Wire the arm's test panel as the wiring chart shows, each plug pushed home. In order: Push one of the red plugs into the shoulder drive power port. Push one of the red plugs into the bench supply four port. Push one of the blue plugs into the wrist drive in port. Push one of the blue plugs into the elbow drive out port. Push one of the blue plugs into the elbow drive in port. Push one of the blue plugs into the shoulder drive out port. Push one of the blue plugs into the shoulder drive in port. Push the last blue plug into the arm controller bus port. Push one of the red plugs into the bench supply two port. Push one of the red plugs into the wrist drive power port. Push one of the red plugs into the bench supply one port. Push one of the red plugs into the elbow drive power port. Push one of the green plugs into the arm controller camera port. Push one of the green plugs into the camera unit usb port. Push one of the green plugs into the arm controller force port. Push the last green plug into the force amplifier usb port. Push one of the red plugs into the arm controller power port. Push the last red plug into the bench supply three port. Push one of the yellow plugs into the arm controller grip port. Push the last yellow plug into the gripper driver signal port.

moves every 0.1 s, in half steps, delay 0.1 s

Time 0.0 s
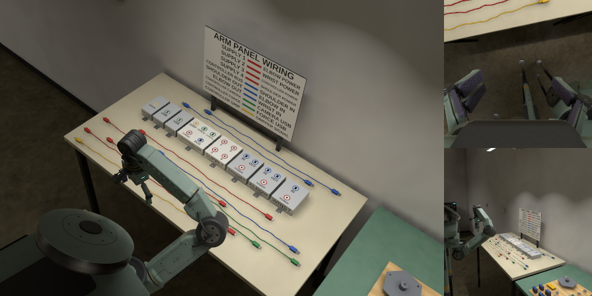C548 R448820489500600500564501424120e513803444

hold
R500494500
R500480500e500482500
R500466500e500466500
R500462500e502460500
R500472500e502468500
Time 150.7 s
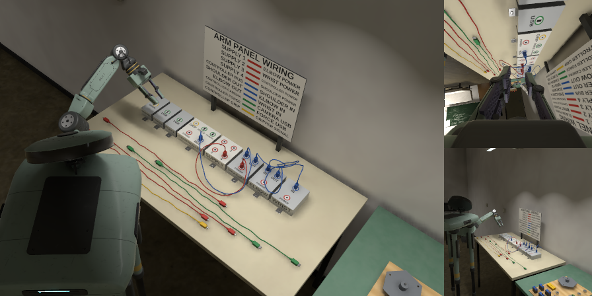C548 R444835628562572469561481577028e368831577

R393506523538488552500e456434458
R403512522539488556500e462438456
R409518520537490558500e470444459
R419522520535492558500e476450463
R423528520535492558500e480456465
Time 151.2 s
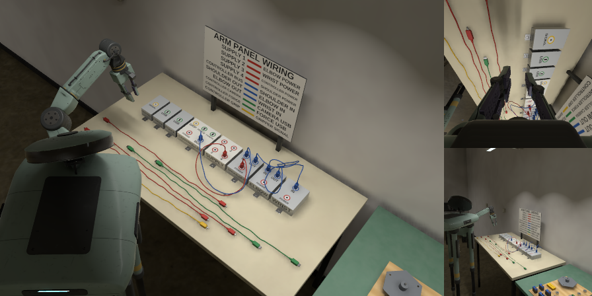C548 R418839634518598503562486577028e358815566

R421536520535494560500e480460465
R423544520533494559500e483468469
R421558520533496559500e479494481
R425570521531498555500e478518491
R437578519526498545500
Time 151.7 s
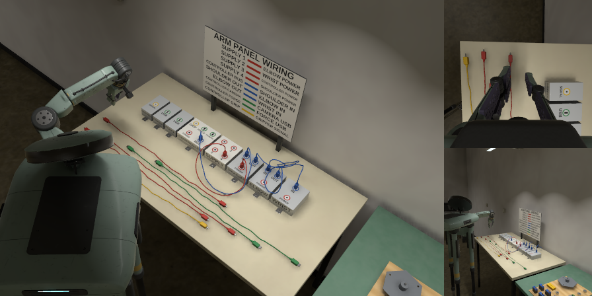C548 R396852640465587533564497577028e352811559

R451580516520498535500
R466576512511500520500
R480570507
R488556505e492520504
R496542502500500500500
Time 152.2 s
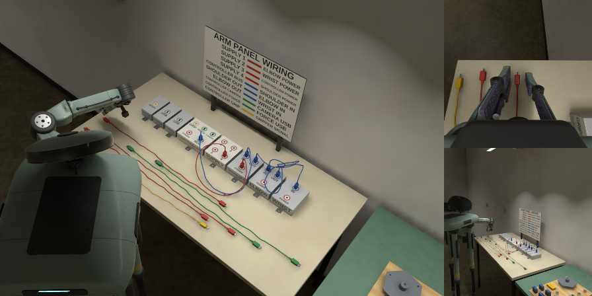C548 R387872643451577541564500577028e349818560

R500524500
hold
hold
hold
R500520500
R500540498
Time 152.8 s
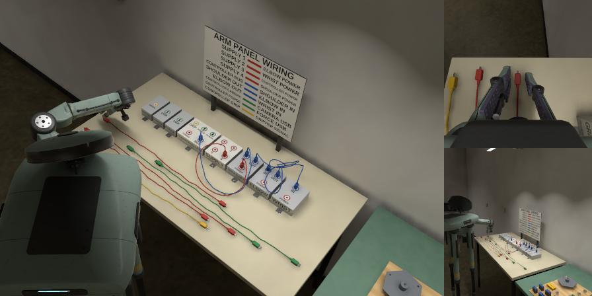C548 R387875643451577541564500577028e348820560

R500548498
R502540498
R502530500e500510504
R500520500
R500510500
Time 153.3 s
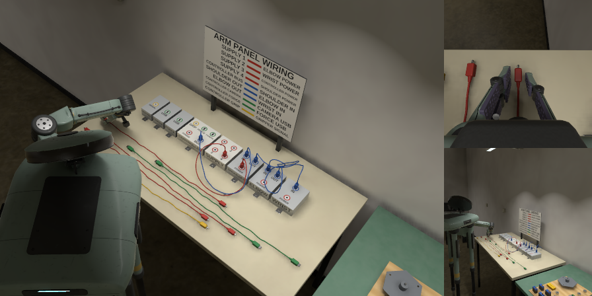C548 R388885642451577541564500577028e348824562

hold
R500504500500500500472
hold
hold
hold
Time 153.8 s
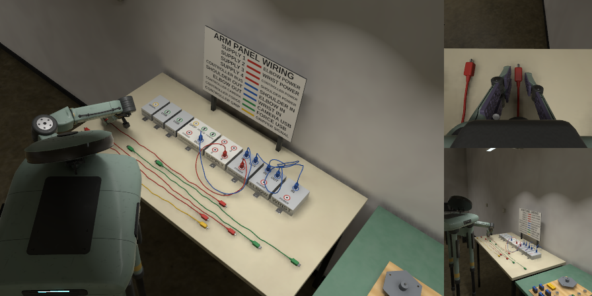C548 R387886642450576541564500577020e348825562

hold
hold
hold
hold
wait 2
R504474500
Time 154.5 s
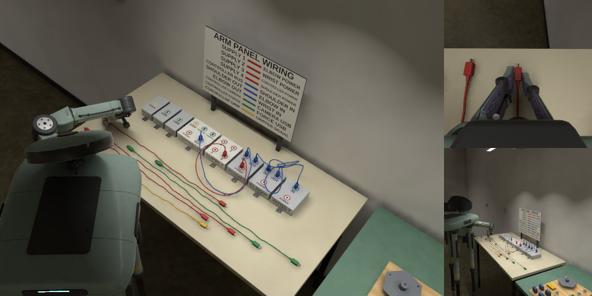C548 R388886642450576541564500577015e348825562

R510444496
R522420489498500496500e510460492
R537414482494500492500e518456495
R559412477485500483500e524466503
R575418475479500471500e527480511
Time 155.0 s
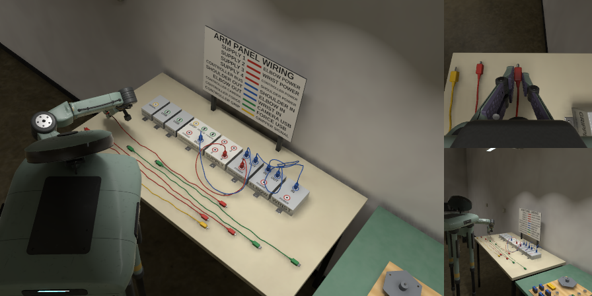C548 R394868639454580539564499577015e351816561

R589424470472500461500e531490519
R593436468468500457500e533500527
R597448470466502454500e533512531
R601456469464502450500e536520532
R603464469462502448500e538530536
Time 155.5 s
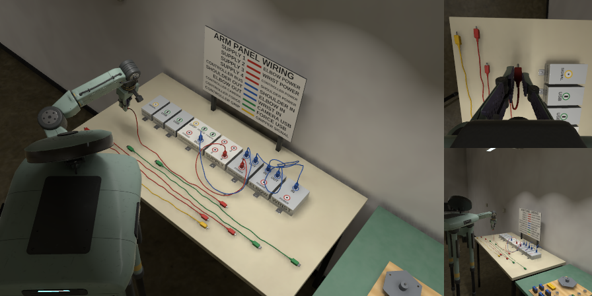C548 R419850631489598514564496577015e360816568

R605468469461502446500e538538538
R607474471461502446500e538544536
R607480471462504448500e540550536
R609484469462504452500e542552534
R611488469464504456500e543554532
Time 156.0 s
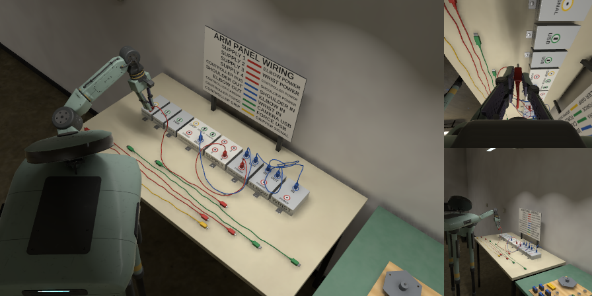C548 R447842623536591479563493577015e371828577

R613492471468502461500e547554530
R613494471470502465500e551550528
R617498469473502469500e553546524
R615500471477502477500
R615502469483500485500
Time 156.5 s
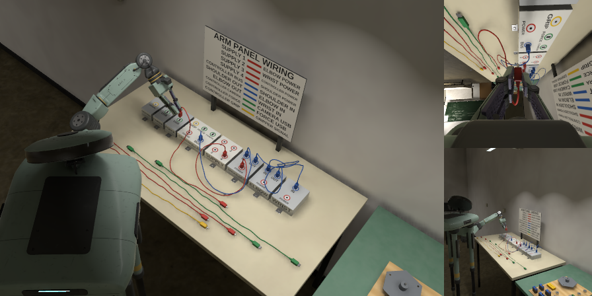C548 R478840614560565455564495577015e386840584

R621506466488500491500
R621510468494500498500e578500508
R621514470500498506500e584480504
R617520473504498510500e588480498
R611530473504498508500e588488496
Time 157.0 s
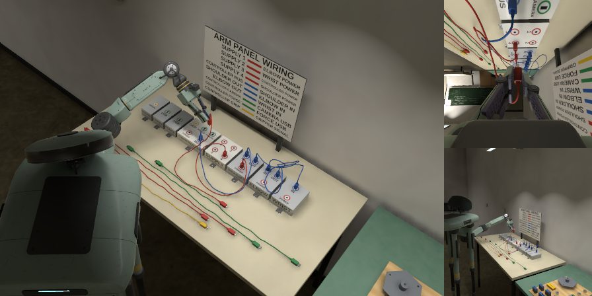C548 R510842606562560449564499577015e409839586

R597542480504498506500e574500493
R583550484504498504500e560510491
R558554489e540518496
R540558494
R520552501
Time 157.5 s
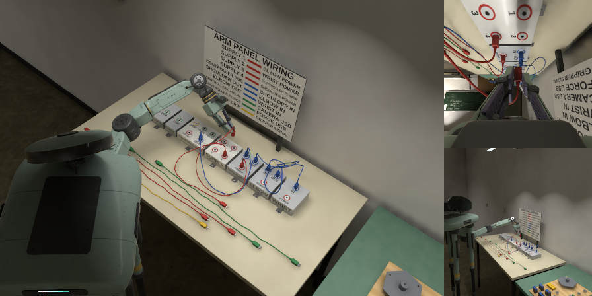C548 R533854601559564451564500577015e424842584

R510542502
R504524500
R500508500
hold
hold
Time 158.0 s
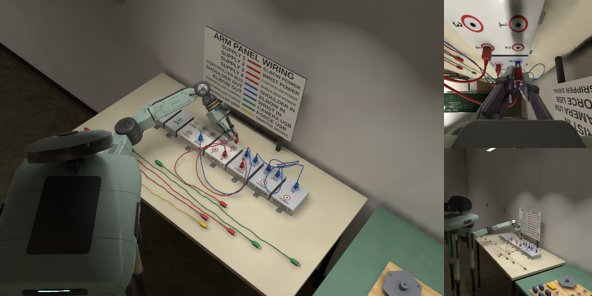C548 R535862601560564451563500577015e424846584

R494516504
R488534509
R490536508
R496526504
R500518500
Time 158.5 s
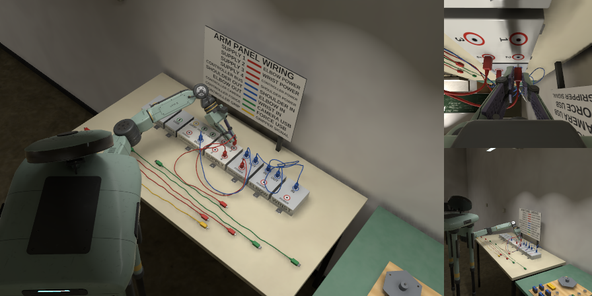C548 R533868602560564451563500577015e422850585

R500516500
R500516500
R500516500
R500518500e498498502
R500522500e500500502
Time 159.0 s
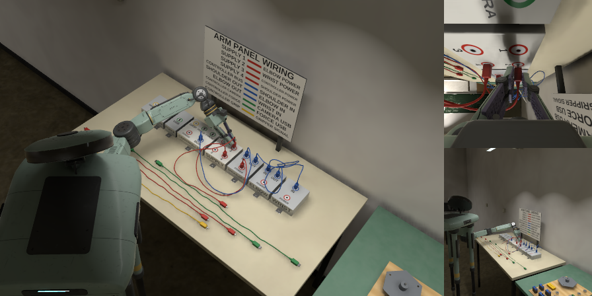C548 R533871602560563451563499577015e421851585

R500526500
R500530500
R502524500
hold
hold
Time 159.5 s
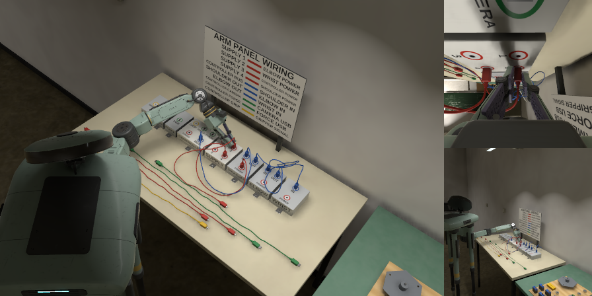C548 R533873602561562451563499577015e421853585

R502510498
R502500498
R502498498
hold
R500498500
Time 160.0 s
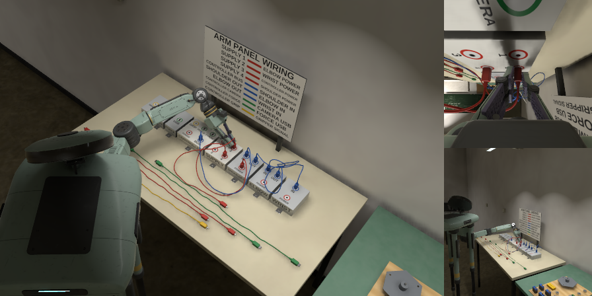C548 R533873602560564452563500577015e421852585

hold
hold
R500502500
R500506500500500500513
hold
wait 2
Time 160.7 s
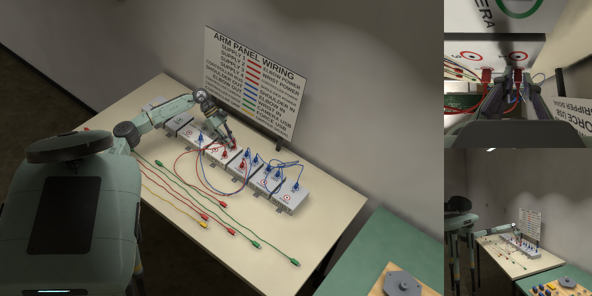C548 R533874602559564451563500577027e421852585

R498496500
R490470506
R483438515502502498500
R483418519516512489500
R491412518531522479500e504452498
